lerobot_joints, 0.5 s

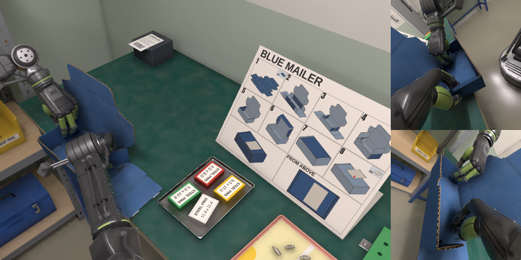R joints 42 33 -57 99 37 -56 4, 528 -87 815, 22 -8 -97, 67 74 9, 0, tips 4 38 123, 21 39 121, 7 52 125, -10 44 56, -22 42 51. L joints 60 11 -42 47 77 -88 -79, 566 82 843, 0 1 -100, 18 98 1, 3, tips 16 -39 123, 25 -57 125, 7 -59 123, -10 -42 57, -22 -41 52. Torso joints 412. Base. Camera 106 -575 1506, 65 32 -69, 44 -90 0
{"right_j1.pos": 42.3, "right_j2.pos": 33.2, "right_j3.pos": -56.9, "right_j4.pos": 99.2, "right_j5.pos": 37.1, "right_j6.pos": -56.0, "right_j7.pos": 4.2, "right_grip.pos": 0, "right_thumb_x.pos": 4.3, "right_thumb_y.pos": 37.9, "right_thumb_z.pos": 123.0, "right_index_x.pos": 20.6, "right_index_y.pos": 38.7, "right_index_z.pos": 120.7, "right_middle_x.pos": 6.8, "right_middle_y.pos": 51.6, "right_middle_z.pos": 124.9, "right_ring_x.pos": -9.9, "right_ring_y.pos": 44.1, "right_ring_z.pos": 55.7, "right_little_x.pos": -22.1, "right_little_y.pos": 41.9, "right_little_z.pos": 50.6, "left_j1.pos": 60.3, "left_j2.pos": 11.5, "left_j3.pos": -42.1, "left_j4.pos": 47.0, "left_j5.pos": 77.1, "left_j6.pos": -88.4, "left_j7.pos": -78.6, "left_grip.pos": 4, "left_thumb_x.pos": 16.1, "left_thumb_y.pos": -39.3, "left_thumb_z.pos": 123.1, "left_index_x.pos": 25.5, "left_index_y.pos": -56.8, "left_index_z.pos": 125.3, "left_middle_x.pos": 6.7, "left_middle_y.pos": -58.7, "left_middle_z.pos": 122.7, "left_ring_x.pos": -10.0, "left_ring_y.pos": -42.2, "left_ring_z.pos": 57.4, "left_little_x.pos": -21.9, "left_little_y.pos": -41.5, "left_little_z.pos": 52.1, "t1.pos": 412.3, "forward.pos": 0.0, "left.pos": 0.0, "turn_left.pos": 0.0}

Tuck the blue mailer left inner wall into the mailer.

{"right_j1.pos": 44.3, "right_j2.pos": 34.3, "right_j3.pos": -55.5, "right_j4.pos": 103.8, "right_j5.pos": 39.9, "right_j6.pos": -60.9, "right_j7.pos": 6.0, "right_grip.pos": 42, "right_thumb_x.pos": 14.3, "right_thumb_y.pos": 15.5, "right_thumb_z.pos": 123.2, "right_index_x.pos": 24.1, "right_index_y.pos": 69.0, "right_index_z.pos": 124.8, "right_middle_x.pos": 6.8, "right_middle_y.pos": 72.4, "right_middle_z.pos": 124.7, "right_ring_x.pos": -9.9, "right_ring_y.pos": 41.6, "right_ring_z.pos": 62.4, "right_little_x.pos": -21.1, "right_little_y.pos": 39.7, "right_little_z.pos": 55.3, "left_j1.pos": 60.1, "left_j2.pos": 11.5, "left_j3.pos": -42.2, "left_j4.pos": 47.5, "left_j5.pos": 77.1, "left_j6.pos": -88.4, "left_j7.pos": -78.3, "left_grip.pos": 0, "left_thumb_x.pos": 20.1, "left_thumb_y.pos": -71.4, "left_thumb_z.pos": 105.1, "left_index_x.pos": 20.1, "left_index_y.pos": -39.8, "left_index_z.pos": 117.3, "left_middle_x.pos": 5.5, "left_middle_y.pos": -47.8, "left_middle_z.pos": 116.8, "left_ring_x.pos": -10.0, "left_ring_y.pos": -43.2, "left_ring_z.pos": 56.4, "left_little_x.pos": -21.9, "left_little_y.pos": -41.5, "left_little_z.pos": 51.0, "t1.pos": 412.3, "forward.pos": 0.0, "left.pos": -0.1, "turn_left.pos": 0.0}
